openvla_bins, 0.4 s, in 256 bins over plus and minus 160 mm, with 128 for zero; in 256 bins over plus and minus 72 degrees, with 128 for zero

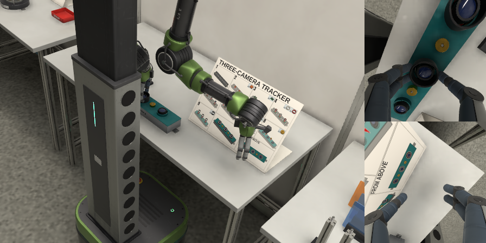R 222 100 1518, -8 77 63, -14 62 -77, 73, tips 0 -46 145, 12 44 147, -12 45 146. L -170 -117 1784, -8 77 63, 35 -57 75, 47, tips 0 31 144, 12 -33 146, -12 -33 146. Base. Camera 1123, 8 -77 -63

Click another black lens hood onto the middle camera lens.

128 128 128 128 128 128 147 128 128 128 128 128 128 128 128 128 128 129 128 128 128 127 65 128 129 129 128 129 128 128 128 127 128 128 128
